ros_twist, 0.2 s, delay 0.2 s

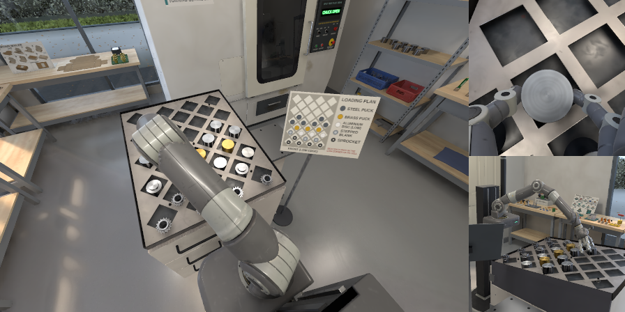R 884 174 97, 62 9 -78, 17 -99 2, 68, tips 0 -46 176, 30 124 158, 0 45 178, -30 126 155. Base. Head -27 48. Camera 14 122 797, 60 -31 -74, -45 -89 0

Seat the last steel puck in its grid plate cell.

twist: {linear: {x: -0.004, y: -0.001, z: -0.009}, angular: {x: 0.00, y: 0.00, z: 0.00}}
gripper: {position: 0.053}
thumb: {thumb_x: 0.000, thumb_y: 0.000, thumb_z: 0.000}
index: {index_x: 0.000, index_y: 0.000, index_z: 0.000}
middle: {middle_x: 0.000, middle_y: 0.000, middle_z: 0.000}
ring: {ring_x: 0.000, ring_y: 0.000, ring_z: 0.000}
cmd_vel: {linear: {x: 0.000, y: 0.000}, angular: {z: 0.00}}
head: {pan: 0.00, tilt: 0.00}
